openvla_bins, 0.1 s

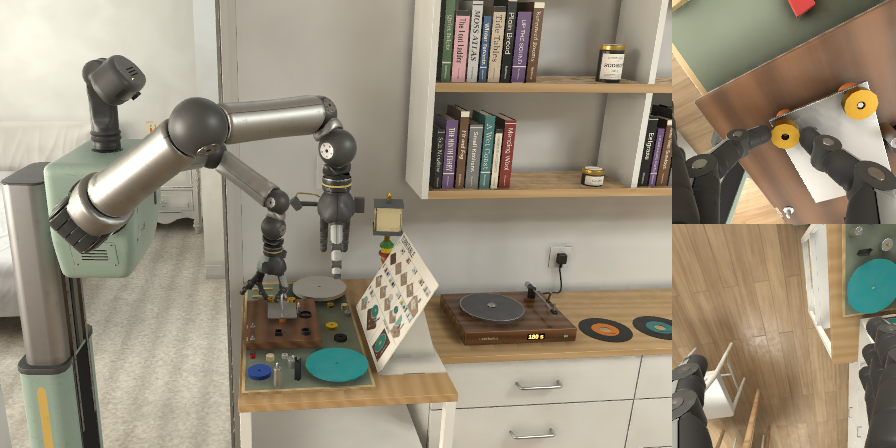R -2 70 1371, -2 95 32, -3 -32 95, 126, tips 0 -75 145, 23 74 147, 0 74 147, -23 74 147. L -206 229 2063, -7 94 34, 91 19 -36, 21, tips 0 21 145, 23 -91 139, 0 -18 146, -23 -91 139. Base. Camera 954, 2 -95 -32

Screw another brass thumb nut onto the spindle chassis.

128 128 128 128 128 128 255 128 128 128 128 128 128 128 128 128 128 128 128 128 128 127 129 90 115 45 128 129 128 128 128 128 128 128 128 128 128 128 128 128 128
